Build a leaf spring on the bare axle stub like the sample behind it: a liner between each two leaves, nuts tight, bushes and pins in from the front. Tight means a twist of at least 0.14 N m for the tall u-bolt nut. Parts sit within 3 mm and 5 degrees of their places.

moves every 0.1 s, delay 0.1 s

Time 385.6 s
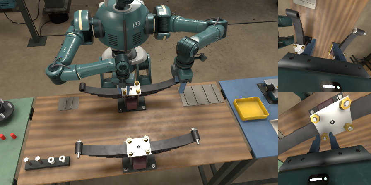C551 R481719423500600500600500504030e408674417 L545675398500600500513500401057e590640454

R500500500500440500500
R500500500500440499500
R500500500500440499500
R500500500500440500500
R500500500500439500500
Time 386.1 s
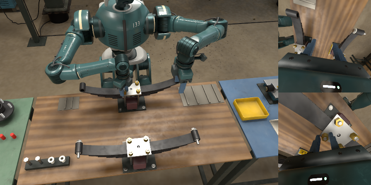C551 R481719423500600500543500590030e407673416 L545675398500600500513500401057e590640454

R500500500500440500500
R500500500500440500500
R500500500500440500500
R500500500500440500500
R500500500500440500500
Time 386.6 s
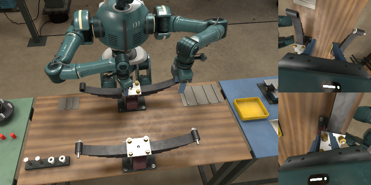C551 R481719423500600500440500580030e407672416 L545675398500600500513500401057e590640454

R500500500500440500500
R500500500500440500500
R500500500500440500500
R500500500500439500500
R500500500500439500500
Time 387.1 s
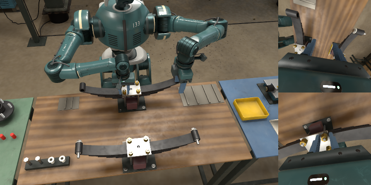C551 R481719423500600500401500484030e407671416 L545675398500600500513500401057e590640454

R500500500500444500470
R500500500500465500500
R500500500500486500500
hold
hold
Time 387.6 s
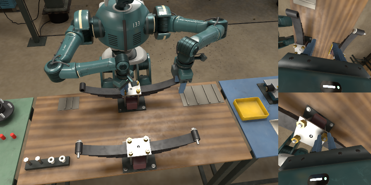C551 R481719423500600500440500420019e407670416 L545675398500600500513500401057e591640454

hold
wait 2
R499500499500525500500
R499500499500549500500e500498500
R499500499500560500500
R499500499500561500500
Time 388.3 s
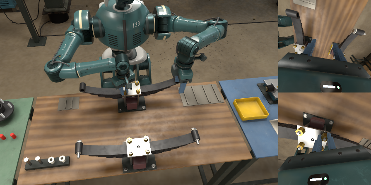C551 R481719423500600500412500453018e407670416 L545676398500600500513500401057e590640454

R499500499500561500500
R499500499500561500500
R500500499501562500500
R500500499501562500500
R500500499500561500500
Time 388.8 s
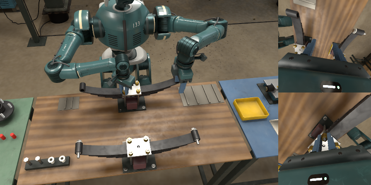C551 R481719423500600500418500557018e407671416 L545675398500600500513500401057e590641454

R499500499500561500500
R499500499500561500500
R499500499500561500500
R499500499500561500500
R499500499500561500500
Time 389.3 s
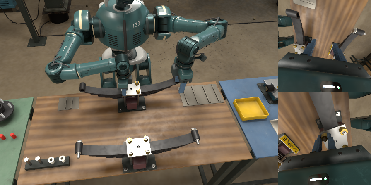C551 R481719423500600500512500599018e407672416 L545675398500600500513500401057e590641454

R499500499500561500500
R499500499501561500500
R499500499501561500500
R499500499500562500500
R499500499500562500500e500499500
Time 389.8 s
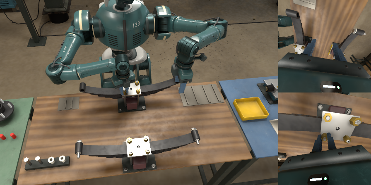C551 R481719423500600500594500535018e408674416 L545675398500600500513500401057e590641454

R499500499500561500500
R499500499500561500500
R499500499501561500500
R499500499501561500500
R499500499500557500500
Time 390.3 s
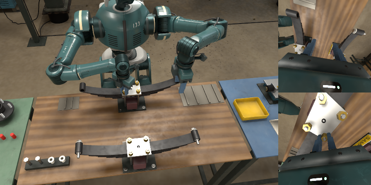C551 R481719423500600500574500433018e408675416 L545675398500600500513500401057e590641454

R499500499500537500500
R499500499500515500514
R499499499500503500512
hold
hold
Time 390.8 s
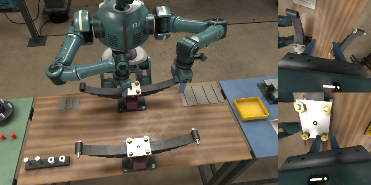C551 R481719423500600500539500408030e408676417 L545675398500600500513500401057e590641454

R500500500500496500500
R500500500500476500500
R500499500500454500500
R500499500500443500500
R500500500500440500500
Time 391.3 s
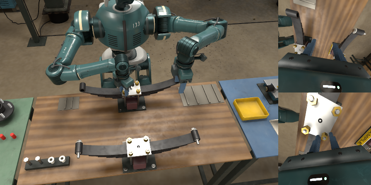C551 R481719423500600500575500434030e407675417 L545675398500600500513500401057e590641454

R500500500500440500500
R500500500500440500500
R500500500500440500500
R500500500500440500500
R500500500500440500500
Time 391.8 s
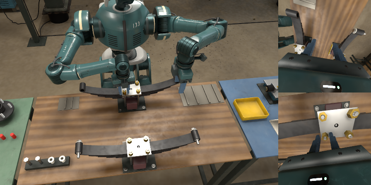C551 R481719423500600500594500535030e408674416 L545675398500600500513500401057e590641454

R501500500500439499500
R501500500500439499500
R500500500500440500500
R499500500500440500500
R500500500500440500500
